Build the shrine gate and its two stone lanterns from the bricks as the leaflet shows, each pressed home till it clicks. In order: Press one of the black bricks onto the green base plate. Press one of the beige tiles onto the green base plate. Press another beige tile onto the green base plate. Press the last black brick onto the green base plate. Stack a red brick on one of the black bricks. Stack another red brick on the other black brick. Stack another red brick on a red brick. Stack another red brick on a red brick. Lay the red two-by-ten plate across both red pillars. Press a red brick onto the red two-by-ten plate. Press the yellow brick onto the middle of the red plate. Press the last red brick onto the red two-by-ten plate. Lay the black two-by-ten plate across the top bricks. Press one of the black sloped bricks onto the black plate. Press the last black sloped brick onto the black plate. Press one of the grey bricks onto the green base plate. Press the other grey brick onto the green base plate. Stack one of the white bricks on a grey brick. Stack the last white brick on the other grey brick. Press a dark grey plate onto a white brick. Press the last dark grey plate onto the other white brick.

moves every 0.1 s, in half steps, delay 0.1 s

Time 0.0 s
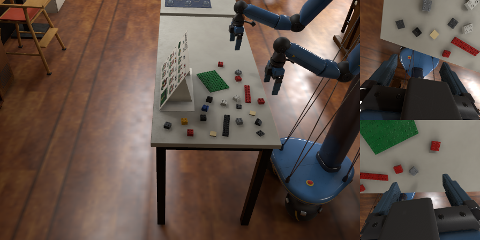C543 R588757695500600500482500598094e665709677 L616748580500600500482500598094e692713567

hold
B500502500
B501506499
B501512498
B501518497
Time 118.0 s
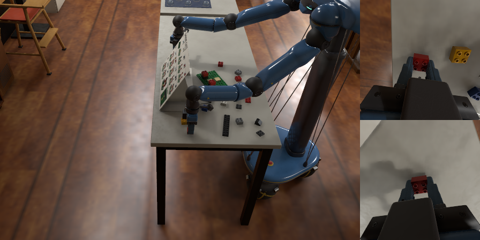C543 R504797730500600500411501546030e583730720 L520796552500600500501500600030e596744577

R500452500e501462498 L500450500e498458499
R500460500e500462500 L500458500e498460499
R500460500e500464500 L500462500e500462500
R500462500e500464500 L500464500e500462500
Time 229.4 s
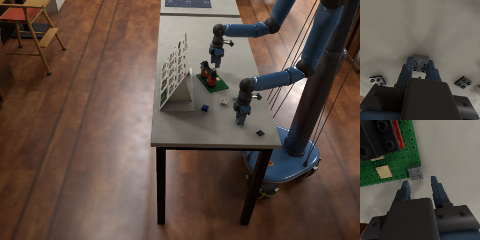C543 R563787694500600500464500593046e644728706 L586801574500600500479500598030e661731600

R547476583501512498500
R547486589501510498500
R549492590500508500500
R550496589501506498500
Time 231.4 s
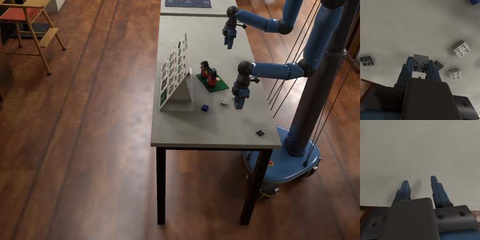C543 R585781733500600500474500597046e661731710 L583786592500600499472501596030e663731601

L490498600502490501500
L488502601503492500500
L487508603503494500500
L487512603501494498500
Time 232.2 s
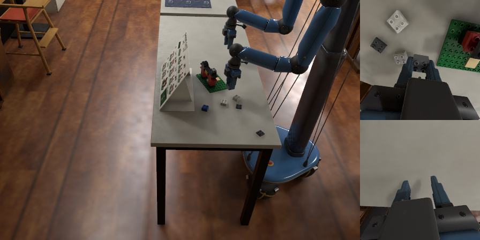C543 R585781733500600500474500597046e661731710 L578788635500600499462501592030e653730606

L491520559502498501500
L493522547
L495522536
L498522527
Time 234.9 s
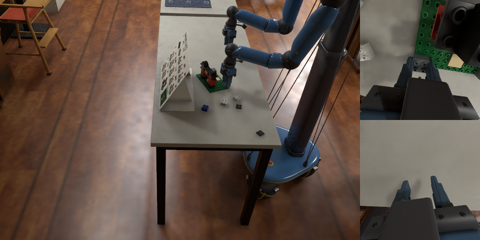C543 R585781733500600500474500597046e661731710 L576798651500600500460500592030e645728613

L499504502
L500506500
L502510501
L502514501
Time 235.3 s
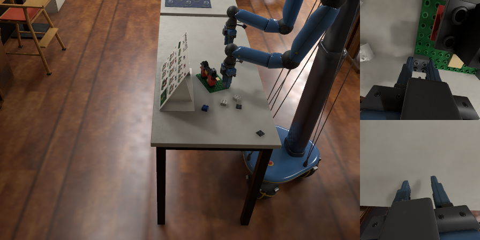C543 R585781733500600500474500597046e661731710 L576798651500600500460500592030e645728613

R499500502 L502520501
L503520500
L501522498
hold
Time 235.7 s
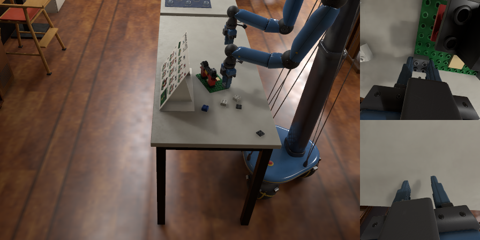C543 R586781733500600500474500597046e661731710 L576799652500600500460500592030e644727613

hold
L503512500
L503504500
L503502500
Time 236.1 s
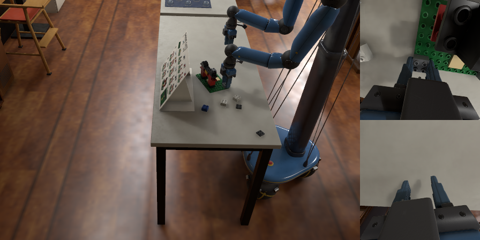C543 R585781733500600500474500597046e661731710 L576799652500600500460500592030e644728613

L503500500500500500516
hold
hold
hold
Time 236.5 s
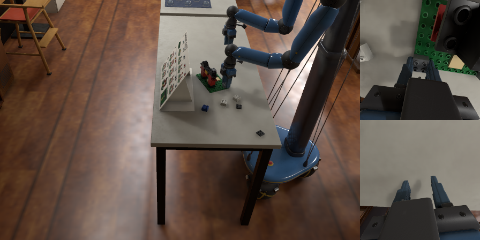C543 R585781733500600500474500597046e661731710 L576799652500600500460500592036e645728613

hold
hold
L500498500
hold
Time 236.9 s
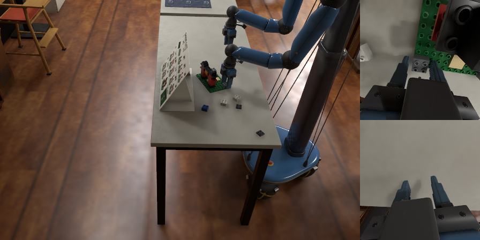C543 R585781733500600500474500597046e661731710 L576799652500600500460500592046e645728613

hold
hold
L501484498
L502466494
L510452482
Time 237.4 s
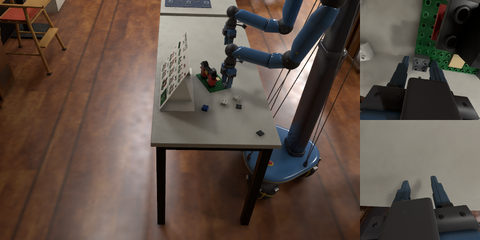C543 R585781733500600500474500597046e661731710 L576797651500600500460500592046e645728612

L518446468500500500505
L527458444500492500500
L533478428500482500500
L531500431498476499500
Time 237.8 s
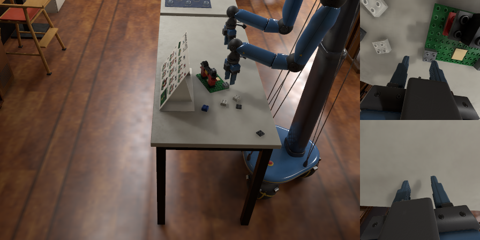C543 R585781733500600500474500597046e661731710 L580787644499600500458500591050e652729608

L526514443498472499497
L520522453500472500500
L514524459500474500507
L512530465500480500500
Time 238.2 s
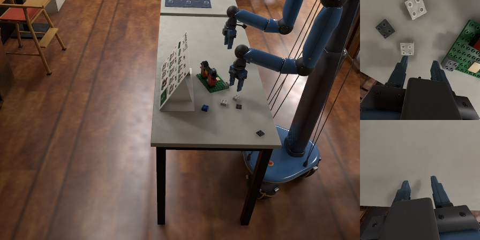C543 R585781733500600500474500597046e661731710 L586789631500600500441500580051e661731603

L511536470500486500500
L507534480
L505530488
L501524493
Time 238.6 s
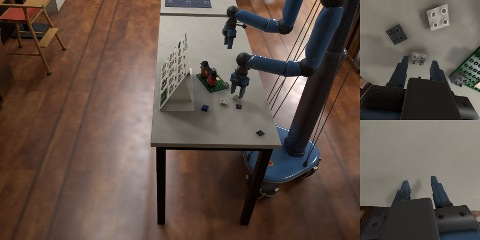C543 R585781733500600500474500597046e661731710 L588796624500600501432500573048e664731601

L501518496
hold
hold
L500500500500500500460
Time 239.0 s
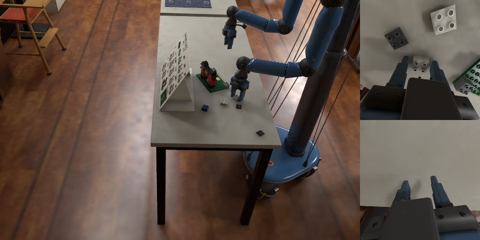C543 R585781733500600500474500597046e661731710 L588800623500600500432500573048e665731601

L500500500500500500460
L500500500500500500460
L500500500500500500460
L500500500500500500469
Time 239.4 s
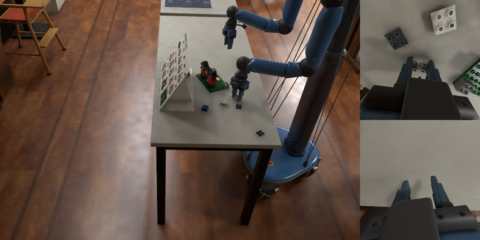C543 R585781733500600500474500597046e661731710 L588801623500600500432500573030e665731601

hold
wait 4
L499482504
L498464509
L496454523500510500500
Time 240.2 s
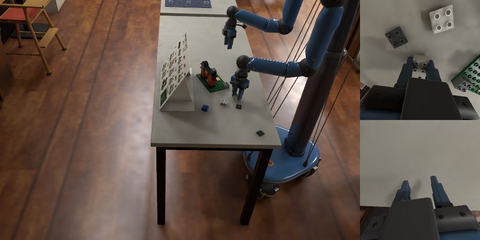C543 R585781733500600500474500597046e661731710 L588798624500600500432500573030e665731601

L496448541498522499500
L490452560498530499500
L482462575500532500500
L477474587501530498500
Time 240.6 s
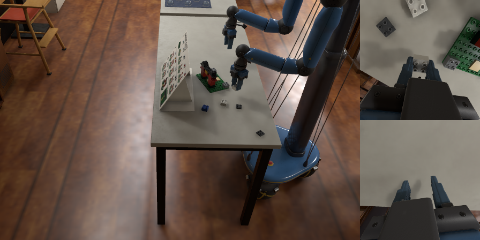C543 R585781733500600500474500597046e661731710 L586787634500600499446500584030e661731603

L473480591501524498500
L468484591500514500500
L465488592502506501500
L464492590
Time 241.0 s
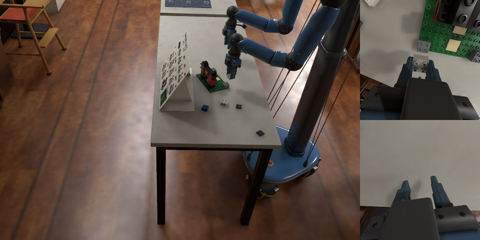C543 R585781733500600500474500597046e661731710 L579783657500600499460501592030e646728614

L461496588
L457498582
L455500575
L457504564
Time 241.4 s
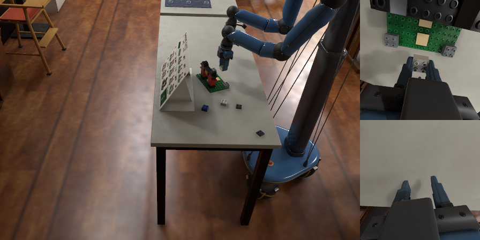C543 R585781733500600500474500597046e661731710 L570783674500600499460500592030e635723624

L463508555
L468516546
L471524536
L482526521
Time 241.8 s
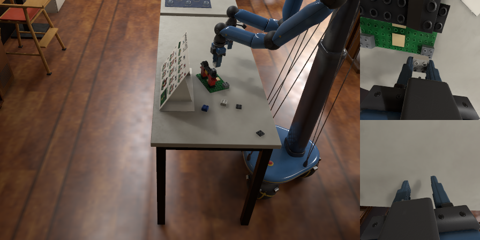C543 R585781733500600500474500597046e661731710 L562786686500600500460500592030e624714635

L489526509
L493522505
L497516500
hold
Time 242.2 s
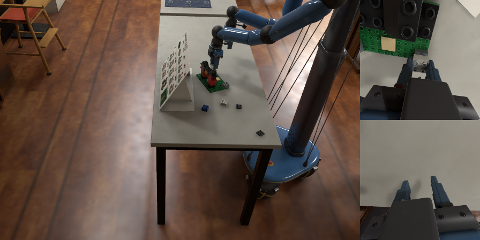C543 R585781733500600500474500597046e661731710 L560791688500600500460500592030e619708640

L501502498
hold
hold
L499502502
L500504503500502500500
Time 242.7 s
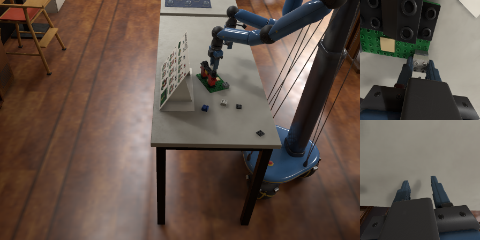C543 R585781733500600500474500597046e661731710 L560792688500600500460500592030e619708640

hold
L500504500
hold
L501502498
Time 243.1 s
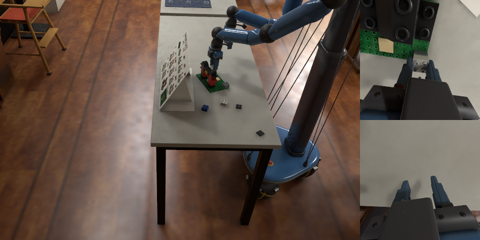C543 R585781733500600500474500597046e661731710 L560793688500600500461500592030e618707640

hold
hold
L500504500
L500508500
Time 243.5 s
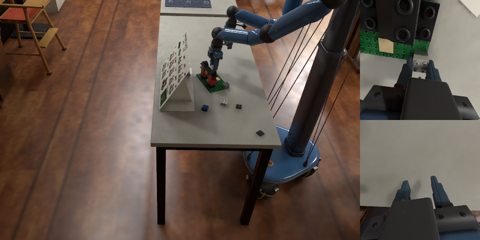C543 R585781733500600500474500597046e661731710 L560793688500600500461500592030e618707640

L500510500
L500516500
L500520500
L500522500
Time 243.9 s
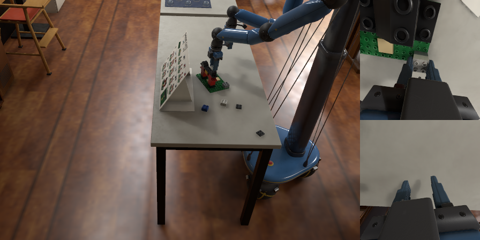C543 R585781733500600500474500597046e661731710 L560794688500600500461500592030e617706641

hold
hold
hold
L500514500
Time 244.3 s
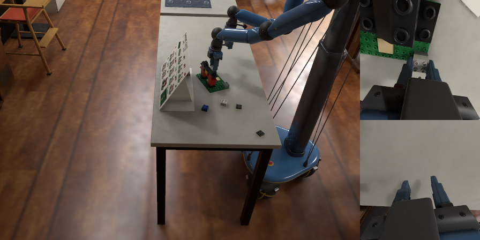C543 R586781733500600500474500597046e661731710 L560794688500600500461500592030e616704642

L500508500
L500504500
L501502498500500500516
hold
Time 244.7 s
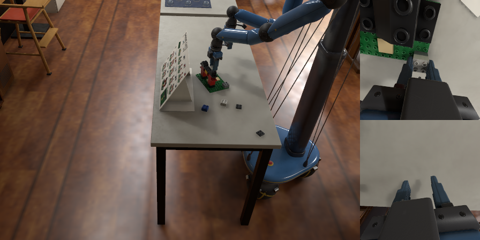C543 R585781733500600500474500597046e661731710 L560794689500600500461500592030e617706641

hold
hold
hold
hold
